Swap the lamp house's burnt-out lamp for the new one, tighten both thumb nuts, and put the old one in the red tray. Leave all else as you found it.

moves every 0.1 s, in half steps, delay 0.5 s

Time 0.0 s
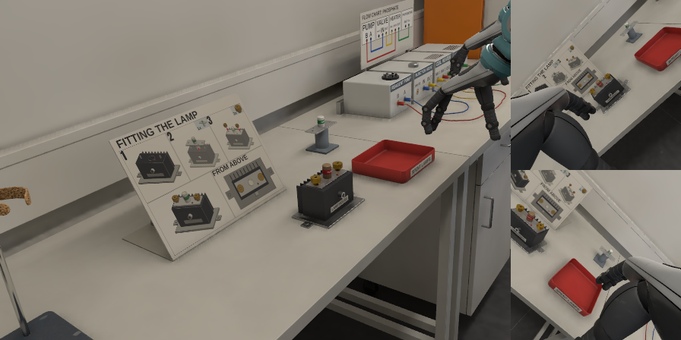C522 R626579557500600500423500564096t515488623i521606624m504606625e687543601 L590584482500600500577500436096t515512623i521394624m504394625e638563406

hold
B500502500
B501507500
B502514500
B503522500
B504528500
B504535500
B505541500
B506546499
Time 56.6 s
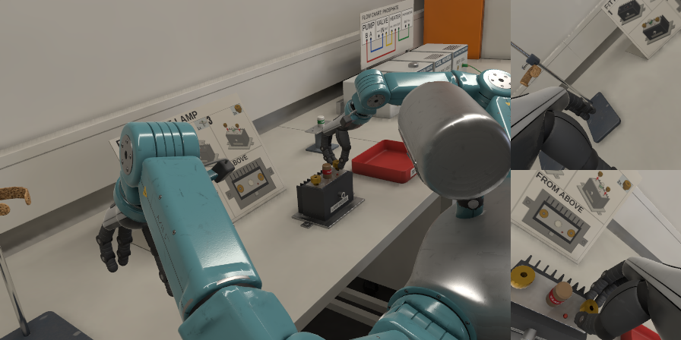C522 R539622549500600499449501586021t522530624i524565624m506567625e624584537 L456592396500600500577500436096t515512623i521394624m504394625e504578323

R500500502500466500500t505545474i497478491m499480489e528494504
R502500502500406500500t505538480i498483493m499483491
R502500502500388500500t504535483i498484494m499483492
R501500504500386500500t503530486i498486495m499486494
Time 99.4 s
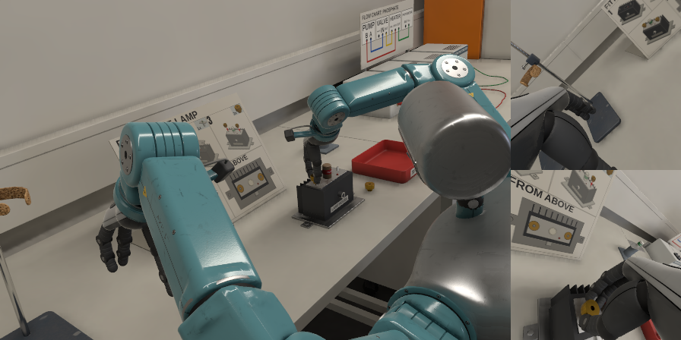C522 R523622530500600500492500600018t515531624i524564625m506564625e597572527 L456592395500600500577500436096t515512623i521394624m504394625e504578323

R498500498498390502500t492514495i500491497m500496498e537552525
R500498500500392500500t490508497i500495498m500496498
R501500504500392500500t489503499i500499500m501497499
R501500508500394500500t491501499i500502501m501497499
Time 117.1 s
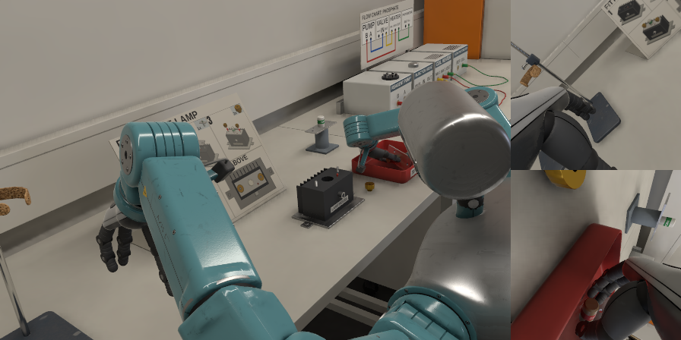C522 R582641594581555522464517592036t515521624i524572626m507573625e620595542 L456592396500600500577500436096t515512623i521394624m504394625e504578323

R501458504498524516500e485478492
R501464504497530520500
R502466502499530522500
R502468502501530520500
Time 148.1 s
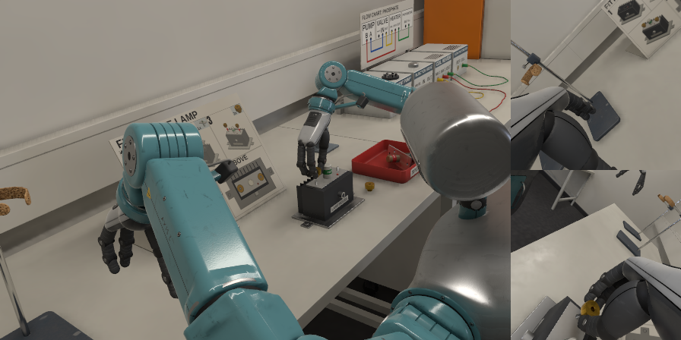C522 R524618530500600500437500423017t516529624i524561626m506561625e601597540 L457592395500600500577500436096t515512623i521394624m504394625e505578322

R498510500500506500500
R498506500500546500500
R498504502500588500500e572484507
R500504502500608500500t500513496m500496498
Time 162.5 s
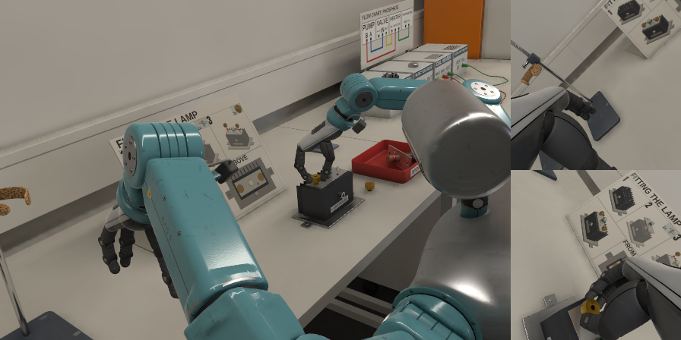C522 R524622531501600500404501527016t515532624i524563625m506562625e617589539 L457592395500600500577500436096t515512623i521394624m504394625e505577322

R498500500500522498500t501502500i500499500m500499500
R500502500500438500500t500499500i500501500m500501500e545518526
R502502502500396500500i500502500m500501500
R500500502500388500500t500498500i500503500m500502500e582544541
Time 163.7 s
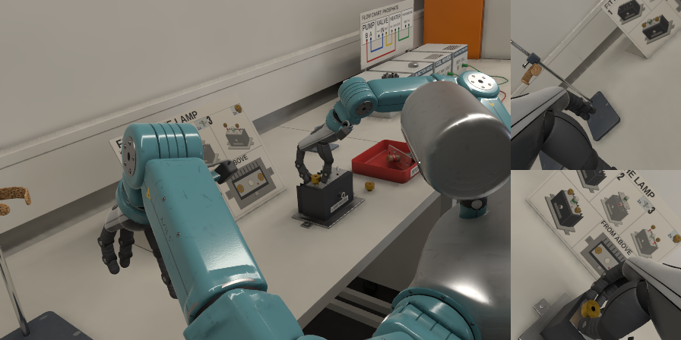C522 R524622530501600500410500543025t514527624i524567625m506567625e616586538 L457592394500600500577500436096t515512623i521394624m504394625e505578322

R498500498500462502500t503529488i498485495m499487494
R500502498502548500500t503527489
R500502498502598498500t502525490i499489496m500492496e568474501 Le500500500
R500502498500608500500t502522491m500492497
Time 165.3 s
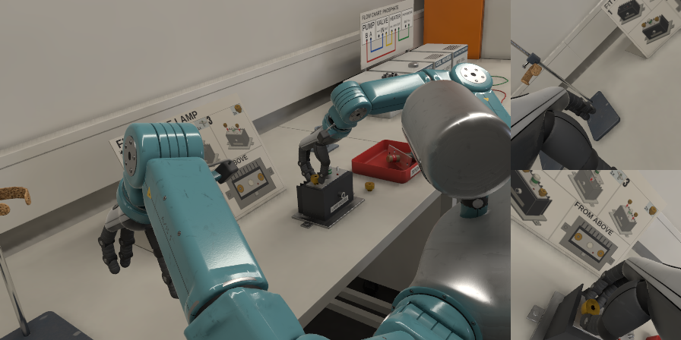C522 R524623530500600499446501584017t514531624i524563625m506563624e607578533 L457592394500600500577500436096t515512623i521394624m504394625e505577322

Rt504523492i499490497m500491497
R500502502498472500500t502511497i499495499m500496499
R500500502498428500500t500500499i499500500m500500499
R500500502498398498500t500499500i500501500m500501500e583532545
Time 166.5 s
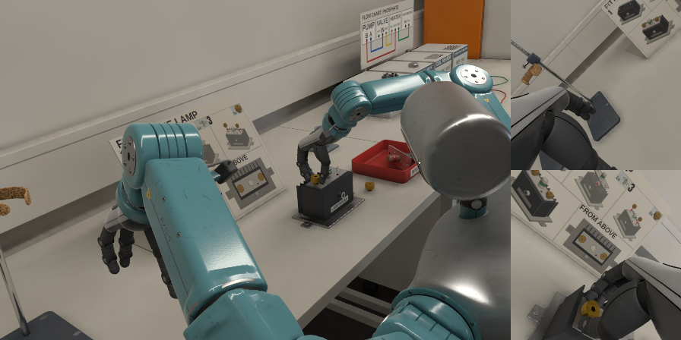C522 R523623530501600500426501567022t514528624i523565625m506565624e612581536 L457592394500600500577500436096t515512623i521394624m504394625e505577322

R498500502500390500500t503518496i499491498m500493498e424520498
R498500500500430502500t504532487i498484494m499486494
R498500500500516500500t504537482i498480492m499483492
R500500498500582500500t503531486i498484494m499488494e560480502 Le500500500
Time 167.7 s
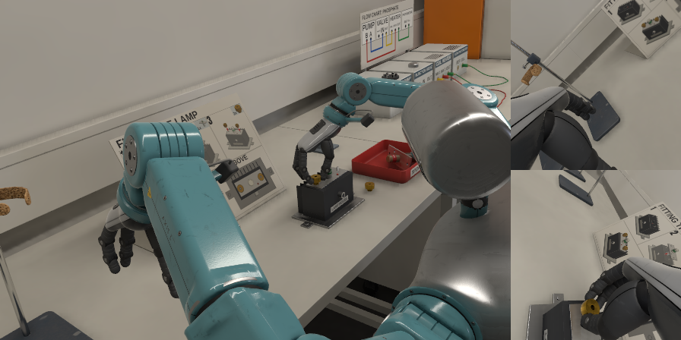C522 R524623531501600500400501492016t513532624i524563625m506563624e617592540 L457592394500600500577500436096t515512623i521394624m504394625e505577322

R498502502502614500500t503514496i499494498m500495498
R498500502502586498500t502509498i499496499m500497499e429472459
R498500502500504498500t501502500i500499500m500499500
R500500502500428498500t501499500i500501500m500501500
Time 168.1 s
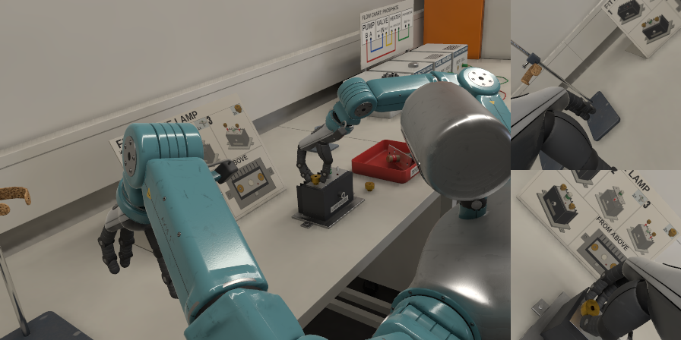C522 R524622530500600500425501566018t513530624i524564625m506563624e613581536 L457592394500600500577500436096t515512623i521394624m504394625e505578322

R502500502500394500500t501499500i500502500m500502500e583538545
R500502500500388500500t500499499i500503500m500503500
R500500500498386500500t499499499i500503500m500503500
R502500502498386498500t499500500i500501500m500500501e553556531
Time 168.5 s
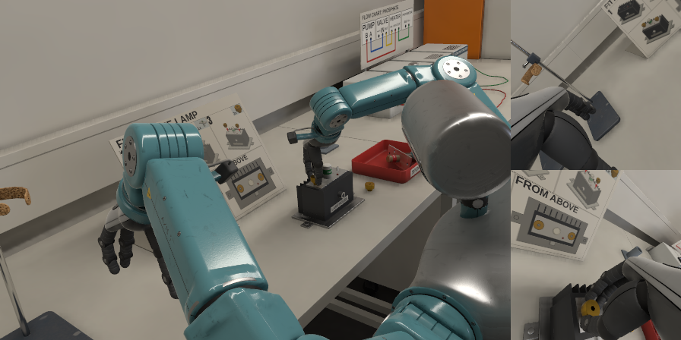C522 R524622530500600500490500599017t513530624i524563625m506563624e597572527 L457592394500600500577500436096t515512623i521394624m504394625e505577322

R502500502500390500500m500499500
R498500500500392502500t501500500m500499500
R500500502498390500500t501500500m500501500e473558521
R501500504498390500500t502500500i500498500m500498501
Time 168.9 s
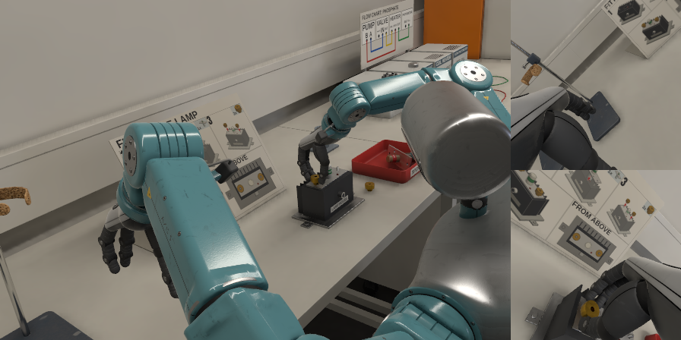C522 R523622530500600500432500573022t514528624i524565625m506565624e611579534 L457592394500600500577500436096t515512623i521394624m504394625e505577322

R500502502498388500500t502511498i500496499m500496499
R498502500498408502500t504531489i498486496m499487495e432514495
R500502500500488500500t506544476i497478491m499480489
R500500500500568498500t505541478m499482491
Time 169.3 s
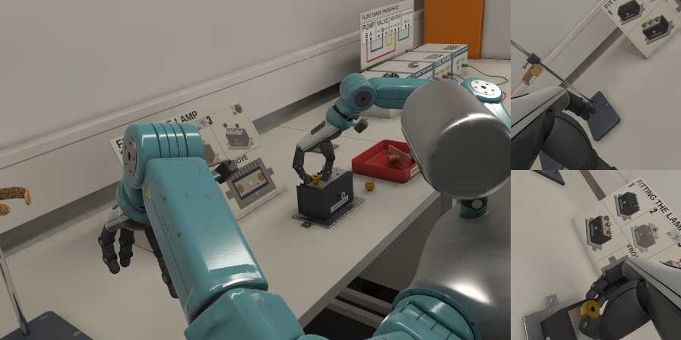C522 R523622530501600501400501501023t513527624i524566625m506565624e617590540 L457592394500600500577500436096t515512623i521394624m504394625e505577322

R500500498500604500500t504537482i497481493m500484493e566478500
R500500498500608502500t503531486i497484494m500488495
R499500496500606502500t502524490i497488496m501493497e534460488
R499502496500606500500t502517494i497491498m501495498
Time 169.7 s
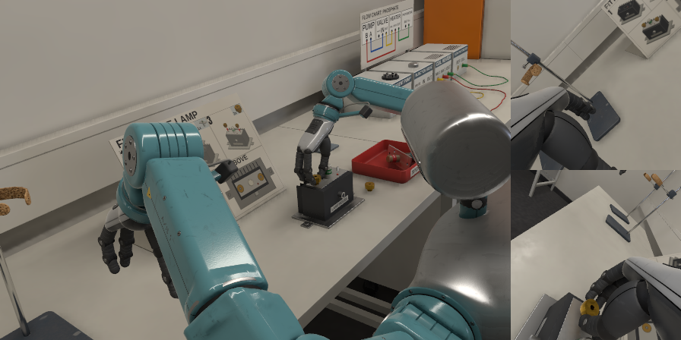C522 R523623531500600500428500431017t516531624i524564625m506562624e605598541 L457592395500600500577500436096t515512623i521394624m504394625e505577322

R498502498500608500500t502510497i498495499m501499500
R498500498500610500500t503506498i498497499m501500500e459446475
R498500498500612500500t504505499i499497499
R496502499502612498500t504504499i499497499m501500500e420446460
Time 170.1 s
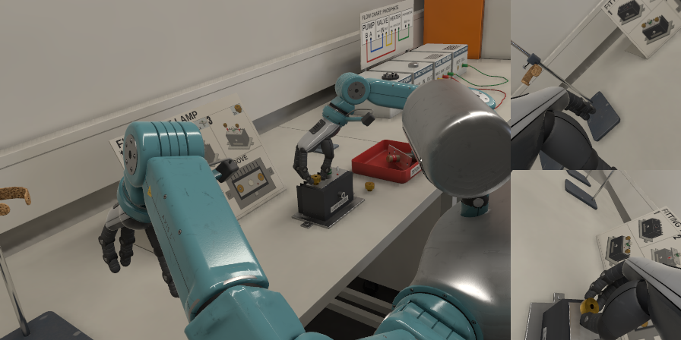C522 R524623531501600500401501486014t515533623i525563625m505560624e616594541 L457592395500600500577500436096t515512623i521394624m504394625e505577322

R496502499502612498500t504508499i499495499m500498500
R496500499502602498500t503510498m500497499
R496502499502530500500t501504499i500499499m500499499e476488485
R498502502500444500500t501500500i500501500m500501500
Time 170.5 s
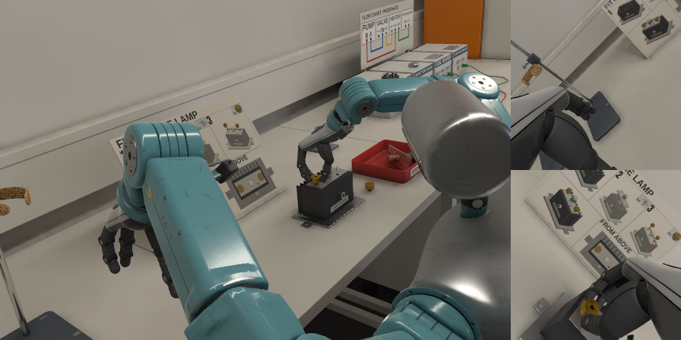C522 R524623531500600499421501561017t513531623i524564625m506562624e613584537 L457592395500600500577500436096t515512623i521394624m504394625e505577322

R500502502500398500500t501499500i500502500m500501500
R500502500500388498500t501498500i500502500m500502500e582544541
R500502500500388498500t500498500i500503500m500503500
R502498500500388500500t500500499i501500500m500501500
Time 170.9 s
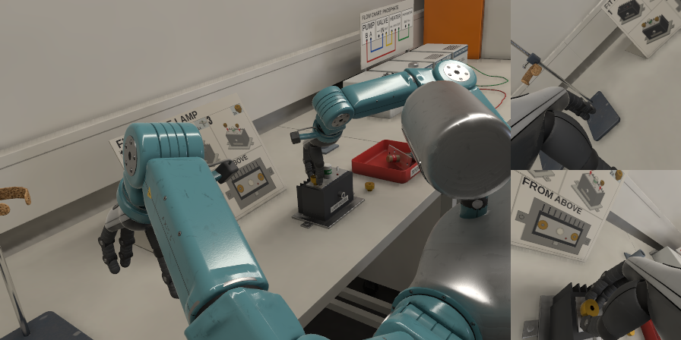C522 R524623531500600500488500599018t513530624i523564625m506562625e597575529 L457592394500600500577500436096t515512623i521394624m504394625e505577322

R501500504500390500500i500499500
R501500504500392500500t501500500i500499500e514546518
R499500504498392500500
R500500502498394502500t502499501i500501501m500500501
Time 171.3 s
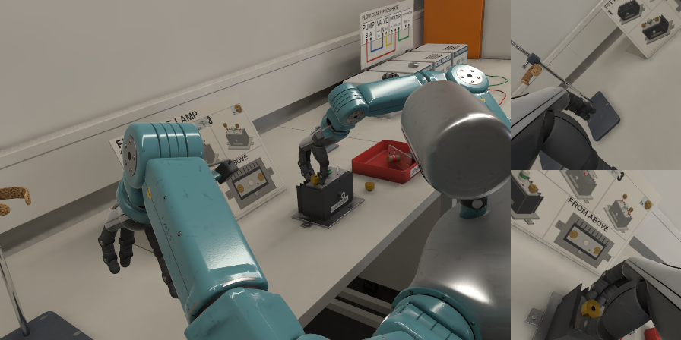C522 R524623530500600500436500577022t513528624i523565625m506564625e609581535 L457592395500600500577500436096t515512623i521394624m504394625e505577322

R500502502500392502500m500501500e447524503
R500502502500392500500t502516496i499493498m500493498
R498500500500454500500t500503500i500497500m500498500
R498500500500542500500t501511497i499493498m500495498
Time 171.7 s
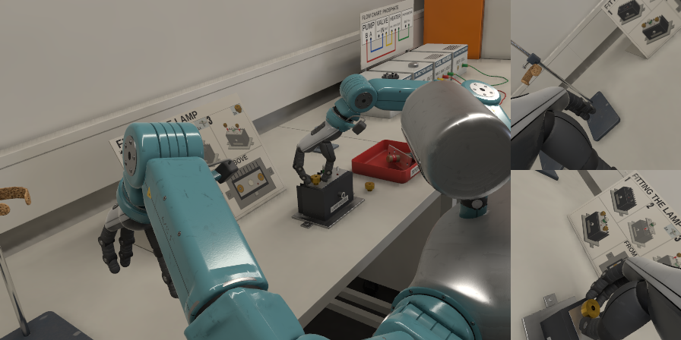C522 R524623531501600501400501506023t513528623i524566625m506566624e617591540 L457592395500600500577500436096t515512623i521394624m504394625e505577322

R502498500502596498500t502526490i498487496m499491496e568478501 Le500502500
R502500498500608500500t504532486i498484494m499487494
R500500498500606502500t504527489i498485495m499489495
R498498500500606502500t504525490m500489496e516454484
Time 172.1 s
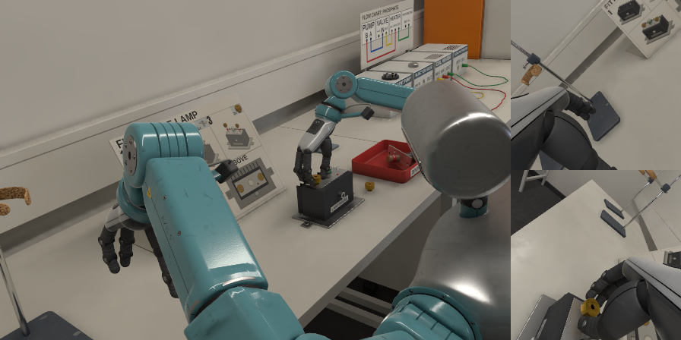C522 R524623531500600500425500433020t516530624i524565625m506565624e606597541 L457592395500600500577500436096t515512623i521394624m504394625e505577322

R498498500500608500500t504521492i497488496m500491497
R498500500500610500500t504518494i498490497m500493498
R496500499500610500500t503514496i498493498m500495498
R496500499502612500500t503510497i499495499m500497499e426442460
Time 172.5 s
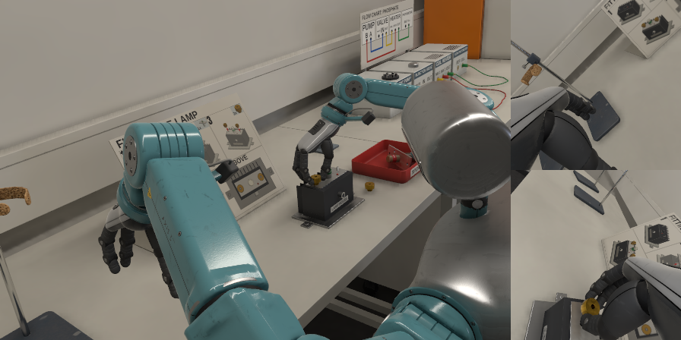C522 R524623531501600500402501479016t514532623i524564625m506562624e615594541 L457592395500600500577500436096t515512623i521394624m504394625e505578322

R496500499502614500500t503508498i499496499m500499500
R498500500500612500500t503507498i499497499
R498500500500588500500e424478460
R498500500502544498500t504510498
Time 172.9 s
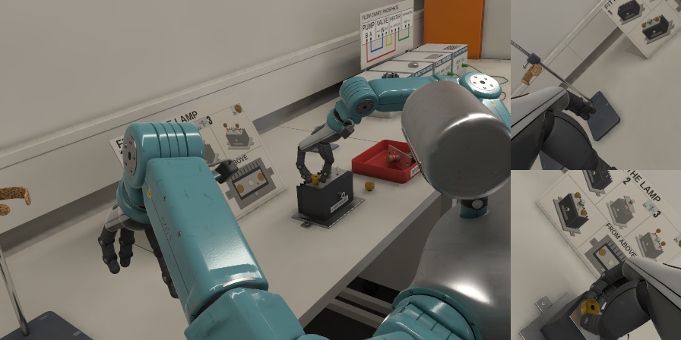C522 R524623531501600499416501554016t514531624i524563625m506562624e615584537 L457592394500600500577500436096t515512623i521394624m504394625e505577322

Rt504513497i499495499m500497499
Rt504514496m500496498
hold
R498500500498476500500t502507498i500497499m500498499
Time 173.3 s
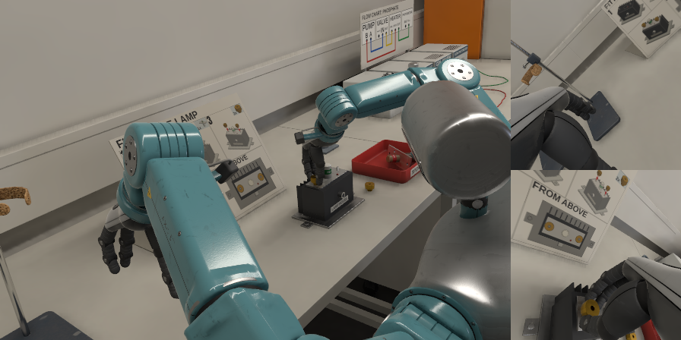C522 R524623531499600499483501599018t514530624i524563625m506563625e598575529 L457592394500600500577500436096t515512623i521394624m504394625e505577322

R498500502498432500500t500499500i500500499m500500501
R500500502498400500500i500501500m500501500e579528542
R500500500500388498500t500499500i500502500m500502500
R500500500500386498500t499499500i500503501m500503500
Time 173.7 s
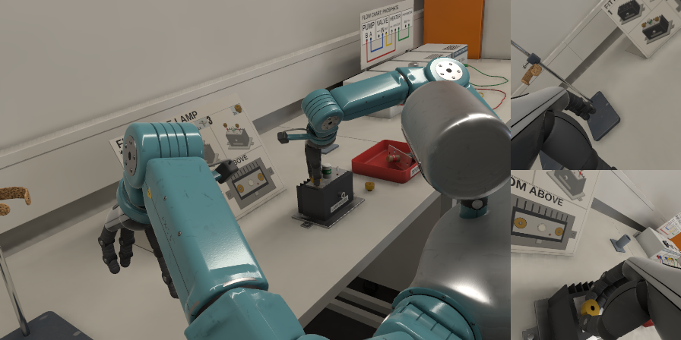C522 R524623530500600501502499600017t515530624i523563625m506563625e593573526 L457592394500600500577500436096t515512623i521394624m504394625e505577322

R502502502498386500500t499498500i500503500m500503500e566558535
R502500502498388500500t499500500i500501500m500501500
R500498502500390502500i500499500m500499500
R500500502498392502500t501500500i500499500m500499500
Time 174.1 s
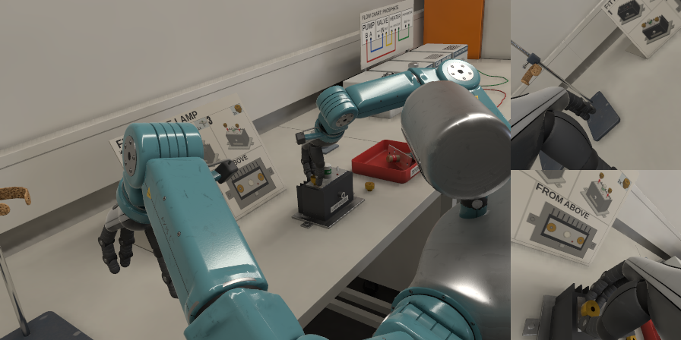C522 R524623531500600500461500592020t515528624i523564625m506563625e603576531 L457592395500600500577500436096t515512623i521394624m504394625e505577322

R500502502498394500500t501500500m500501500e474534511
R500500502498394500500t501501500m500501500
R500500502500390500500t501509498i500496499m500496499
R500502500500422502500t500501500i500499500m500499500
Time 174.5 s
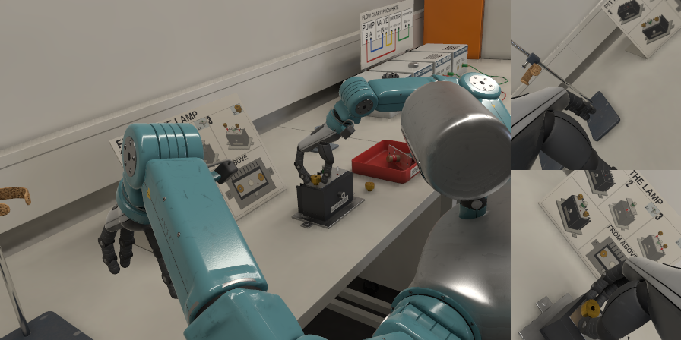C522 R524623531501600500406501534025t514527624i523567625m506567625e616587539 L457592395500600500577500436096t515512623i521394624m504394625e505578322

R500502500500506500500t500505499i500497499m500498499e510494499
R500500498500578498500t501520493i499490497m500493497
R502498498500606500500t504534485i498484494m499486493
R500500498500608502500t505534485i497483494m499485494
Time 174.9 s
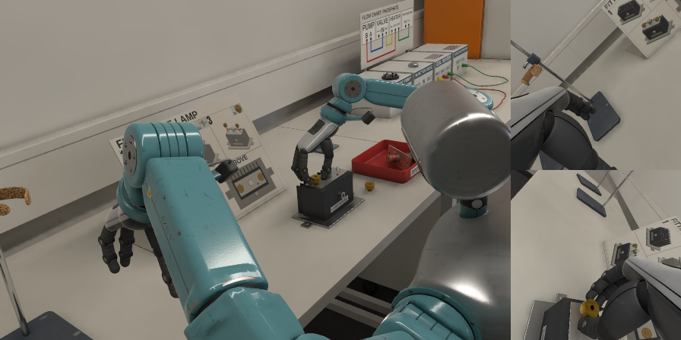C522 R524623531501600500410501457024t515527624i523566625m506567625e612595541 L457592395500600500577500436096t515512623i521394624m504394625e505577322

R498500498500606502500t506531486i497483494e526456485
R498498498500606502500t505529488i497484495m500488496
R496500498500608500500t505525490i498487496m501491496
R496500498502610500500t505520493i498490497m501493497
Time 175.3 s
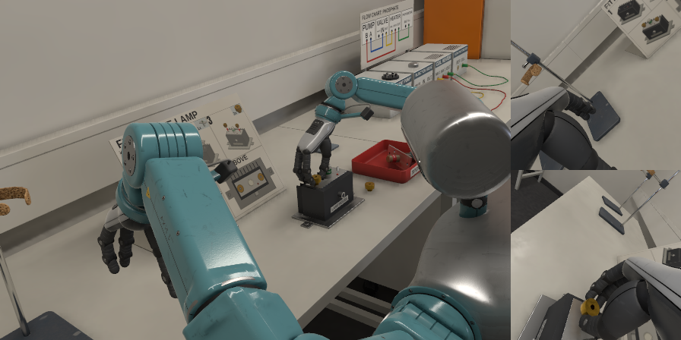C522 R524623531501600500412501452018t514531624i524564625m506564624e611595541 L457592395500600500577500436096t515512623i521394624m504394625e505577322

R496500499502612500500t504514496i498493498m500496499e432442463
R496500499502612500500t504510497i498495498m500498499
R496500499502612498500t504507498i499497499m500499499e410454450
R496502499502592498500t503505499i499498500m500499500
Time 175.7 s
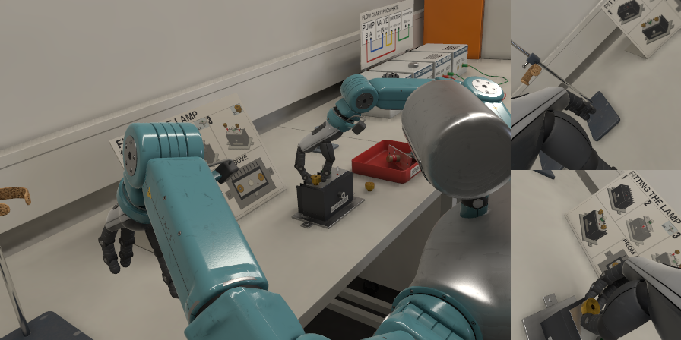C522 R524623531500600499404501529015t514533623i524563625m505562624e618587539 L457592395500600500577500436096t515512623i521394624m504394625e505577322

R498500502502512500500t501502500i500499500m500499500
R500500502500432500500t499500500i501500500m500499500
R502500502500396500500t500499500i501501500m500500499e583536543
R502502502500388498500t499499500i500503500m500502500
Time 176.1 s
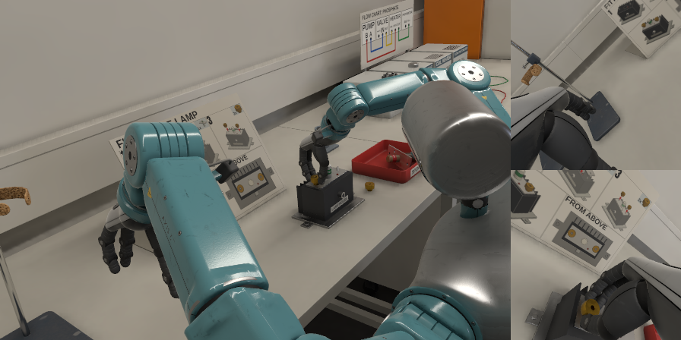C522 R524623531500600499446501584017t514531624i524563625m506563624e605576532 L457592394500600500577500436096t515512623i521394624m504394625e505577322

R500500502500386500500t499499500i500503500m500503500e572554537
R502500502500388500500i500501500
R502500502500390500500t500500499m500499500
R500502502500390500500t500499499m500499500
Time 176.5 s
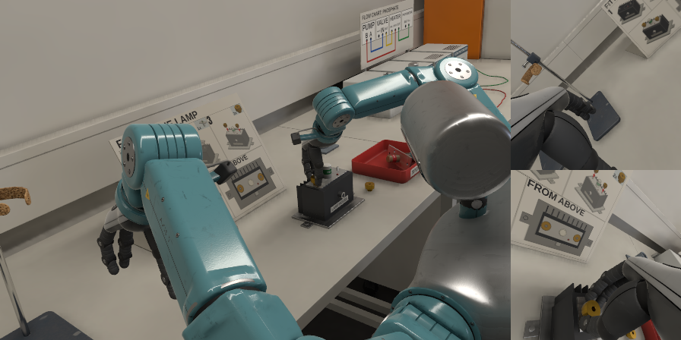C522 R524623530500600500468500595019t514529624i524563625m506564625e602575530 L457592394500600500577500436096t515512623i521394624m504394625e505577322

R498500504500390502500t501499500m500500501
R499500504498390502500t501502501i499498500m501499501
R500500502498388500500t502504500m500499500
R498502500500402500500t503521493i498489497m500491496
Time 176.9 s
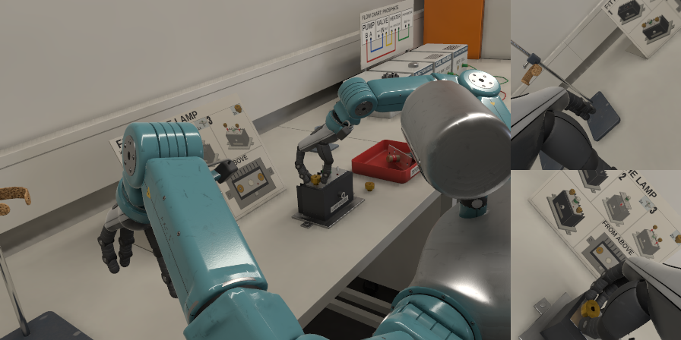C522 R524623531501600500409501542024t514527624i524566625m506566624e616585538 L457592394500600500577500436096t515512623i521394624m504394625e505577322

R498502498500480500500t505534484i497481493m499484492
R500500498502562500500t503527489i498485495m499488495
R502498498502602500500i498485495m500491497e570476501 Le500502500
R500498498500608500500t504524491m500492497
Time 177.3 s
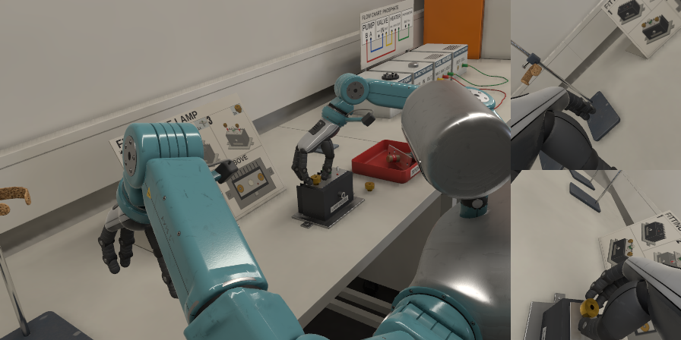C522 R524623531500600500407500463023t514527624i524566625m506565625e613595541 L457592395500600500577500436096t515512623i521394624m504394625e505577322

R500498498500608502500t504521492i498488496m500493497
R501500496502608502500t504517494i499490497m500495498
R499500496502610502500t504511497i499493498m500498500e488448480
R498500498500612502500t503508498i499494499m500499500
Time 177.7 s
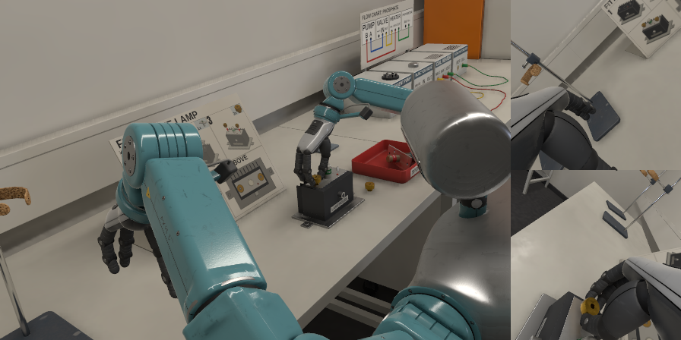C522 R524623531501600500415501447015t514532623i523564625m506560623e609598542 L457592395500600500577500436096t515512623i521394624m504394625e505577322

R498500498500612502500t504507498i499495499m500499500e442444468
R496500499502612500500m500499500
R496500499502612500500e413452455
R496500499504608501500i499496499
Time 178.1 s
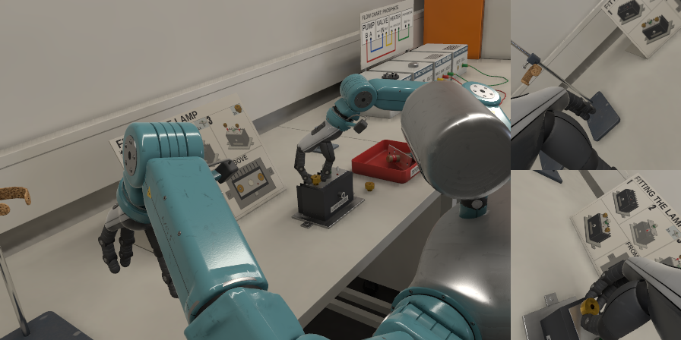C522 R524623531501600500403501523015t513532623i524564625m506561624e617590540 L457592395500600500577500436096t515512623i521394624m504394625e505577322

R498500500504540501500t502503500i500498500
R498500500502452500500t500499500i500501500m500500499
R500500502500402502500i500501500m500501500e580528538
R498500502500388502500t500498500i500502500m500502500
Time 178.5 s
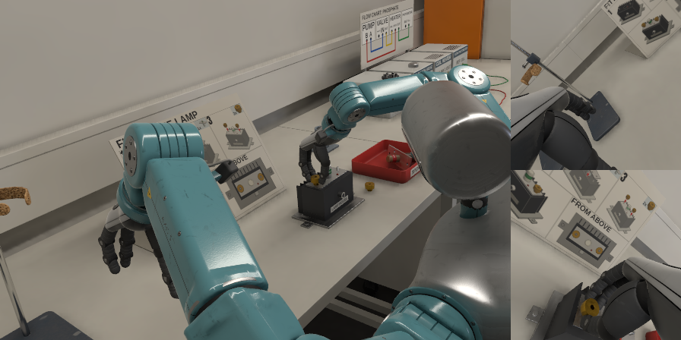C522 R524623531501600499450502586017t513530623i524563625m506562624e606579534 L457592395500600500577500436096t515512623i521394624m504394625e505577322

R498500500500388502500t500498500i500502500m500503500
R500500500500388502500t500499500i500501500m500501500e561554530
R502500500500390502500
R500498502500392502500t502500501i500498500m501501501
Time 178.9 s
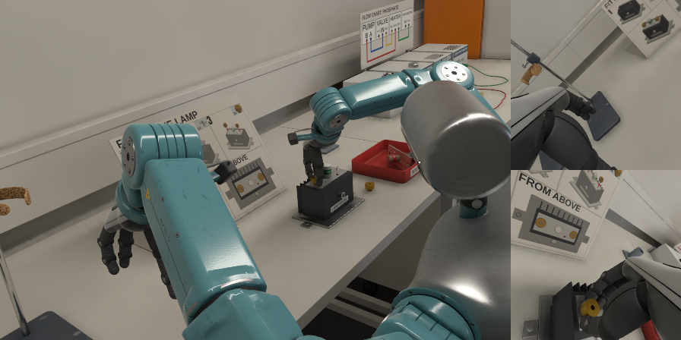C522 R524623531501600499474501597019t513529624i524564626m506562624e600577531 L457592394500600500577500436096t515512623i521394624m504394625e505577322

R499500504500394500500t502504501i500495500
R499500504500394500500e470528510
R500500502500392500500t501507498i499496499m500497499
R500500500500390502500t502521493i498489496m499489496
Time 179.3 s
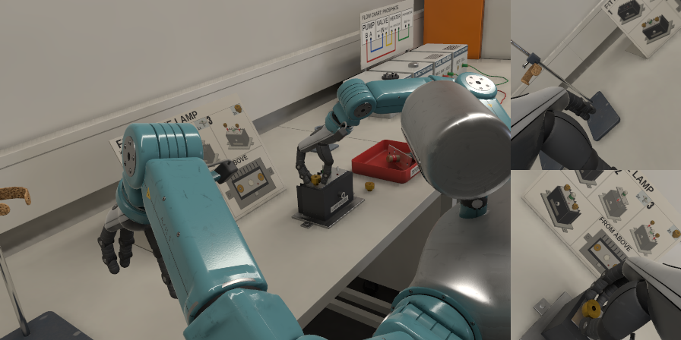C522 R524623530501600500411501546023t513527624i524566626m506565624e615587538 L457592395500600500577500436096t515512623i521394624m504394625e505578322

R500502500500446502500t503531486i497483493m499484493
R500502500500534500500e528490502
R500500500502590498500t502530487i497483494m500488495
R500500500502606500500t502525490i497485495m500489496
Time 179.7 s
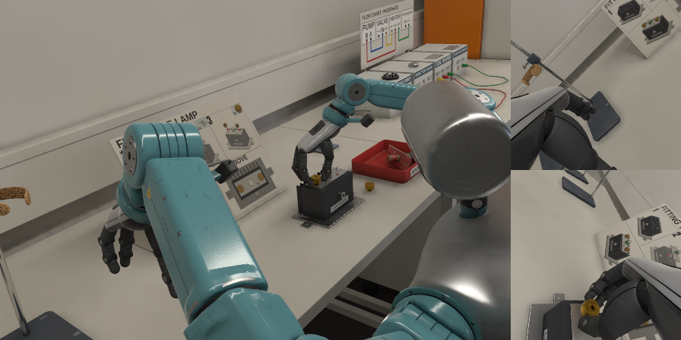C522 R524623531501600500405501470021t515529625i525564626m507566625e614595541 L457592395500600500577500436096t515512623i521394624m504394625e505577322

R500500500500608500500t502526489
R500500498500606500500t502523491i497488496m499490496e520454484
R498500498500608500500t501517494i498491497m499493497
R498500500500610502500t501515496i498492498m499494498
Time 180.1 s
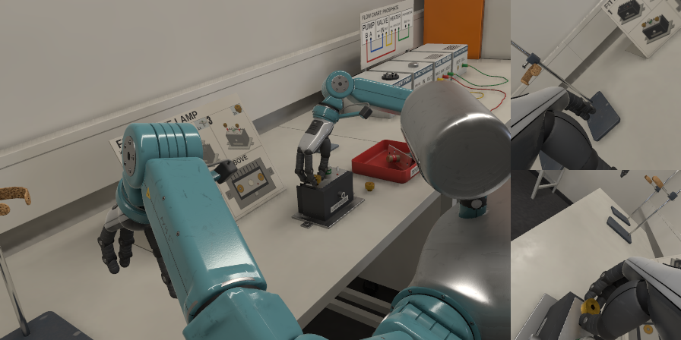C522 R524623531500600500419500441015t516532624i524562625m506562624e608597541 L457592395500600500577500436096t515512623i521394624m504394625e505577322

R498500500500610502500t502514496
R498500500500612500500t502514496m500495498e430444463
R498502500500612500500t502513496
R498502500500612500500i499494498m500496499
